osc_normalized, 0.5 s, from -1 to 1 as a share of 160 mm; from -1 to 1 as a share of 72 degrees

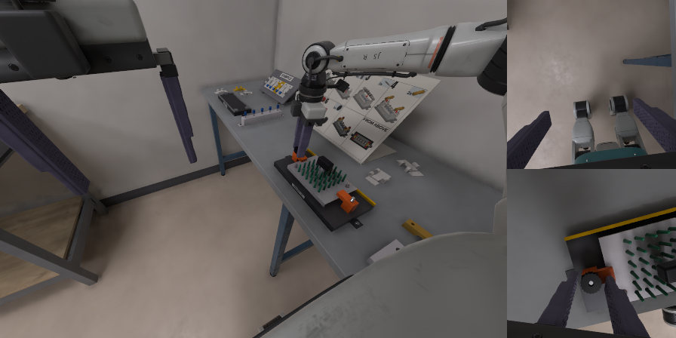R 494 -374 69, 0 0 -100, -92 39 0, 42. L 371 31 249, 0 0 -100, 0 -100 0, 128. Base. Head -26 43. Camera 145 -36 406, 66 -32 -68, -44 -90 0

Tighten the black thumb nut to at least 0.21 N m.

[0.002, 0.002, 0.000, 0.001, -0.002, 0.804, 0.34, 0.000, 0.000, 0.000, 0.000, 0.000, 0.000, -1.00, 0.000, 0.000, 0.000, 0.000, 0.000]
